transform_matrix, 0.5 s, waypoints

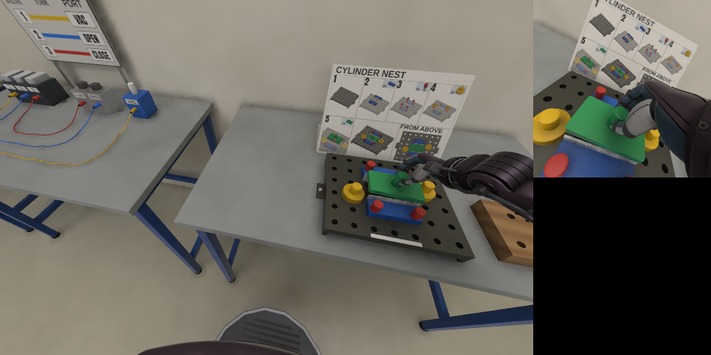R 527 -271 121, 13 29 -95, 99 -14 9, 18, tips 13 24 104, 20 55 105, 4 54 105, -8 36 47, -18 35 43. Base. Camera 127 12 519, 63 13 -76, 20 -98 0
matrix: 0.106 0.986 0.132 0.527 0.947 -0.140 0.289 -0.271 0.303 0.094 -0.948 0.121; gripper: 0.018; thumb: 0.013 0.024 0.104; index: 0.020 0.055 0.105; middle: 0.004 0.054 0.105; ring: -0.008 0.036 0.047; little: -0.018 0.035 0.043
base: 0.000 0.000 0.000

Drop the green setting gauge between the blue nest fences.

matrix: 0.106 0.986 0.132 0.527 0.947 -0.140 0.289 -0.270 0.304 0.094 -0.948 0.121; gripper: 0.004; thumb: 0.015 0.047 0.095; index: 0.018 0.045 0.102; middle: 0.004 0.042 0.100; ring: -0.008 0.035 0.048
